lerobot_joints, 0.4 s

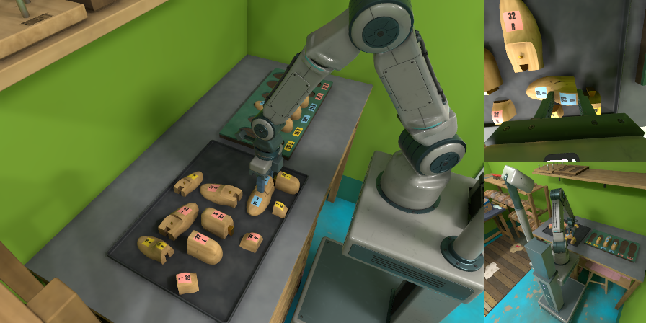R joints -35 30 -21 128 25 27 -3, 434 109 57, -1 1 -100, -7 -100 0, 43. Torso joints 515. Base. Camera 202 727 802, 31 -63 -71, -90 -44 0
{"j1.pos": -34.5, "j2.pos": 29.6, "j3.pos": -21.5, "j4.pos": 127.7, "j5.pos": 24.6, "j6.pos": 26.9, "j7.pos": -2.6, "grip.pos": 39, "t1.pos": 515.0, "forward.pos": 0.0, "left.pos": 0.0, "turn_left.pos": 0.0}

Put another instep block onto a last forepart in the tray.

{"j1.pos": -34.7, "j2.pos": 29.7, "j3.pos": -21.6, "j4.pos": 127.6, "j5.pos": 24.5, "j6.pos": 26.9, "j7.pos": -2.4, "grip.pos": 52, "t1.pos": 515.0, "forward.pos": 0.2, "left.pos": 0.0, "turn_left.pos": 0.0}
